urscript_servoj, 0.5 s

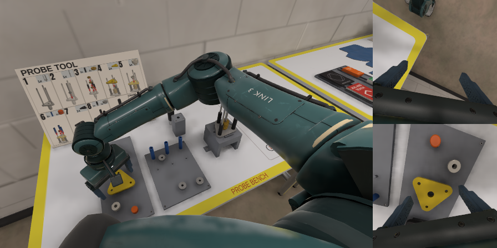R joints 85 1 -112 81 89 -68 52, 420 53 845, 0 0 -100, -50 87 0, 97. L joints 88 96 -94 136 -94 85 -123, 278 360 967, 0 -1 -100, -29 96 -1, 110. Torso joints 426. Base. Head -26 46. Camera 102 -35 1356, 63 -30 -72, -43 -90 0
servoj([1.4890, 0.0224, -1.9541, 1.4213, 1.5458, -1.1802, 0.9015]) # right
rq_move(31) # right
servoj([1.5304, 1.6775, -1.6407, 2.3767, -1.6437, 1.4880, -2.1456]) # left
rq_move(0) # left
set_torso([0.426])
set_base([0.000, 0.000, 0.0000])
set_head([-0.4498, 0.7978])

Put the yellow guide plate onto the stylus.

servoj([1.4618, 0.0144, -1.9667, 1.3998, 1.5263, -1.1637, 0.8991]) # right
set_base([0.000, 0.000, 0.0002])
